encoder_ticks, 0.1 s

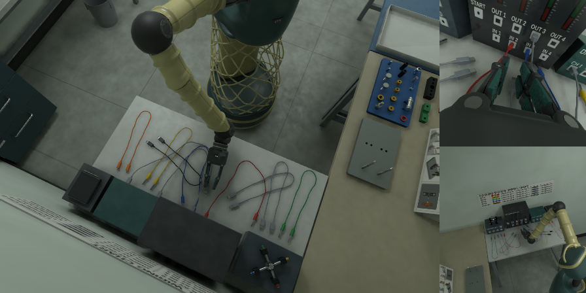R joints 129 41 7 118 15 69 147, 772 -519 59, 78 -53 -34, -57 -82 0, 24. Torso joints 630. Base. Camera 983 -580 1175, -30 13 -95, 34 94 2
3516,2515,2125,3385,2214,2837,3726,24,630,0,0,2048

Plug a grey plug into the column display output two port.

3503,2518,2127,3381,2204,2840,3731,24,630,0,0,2048
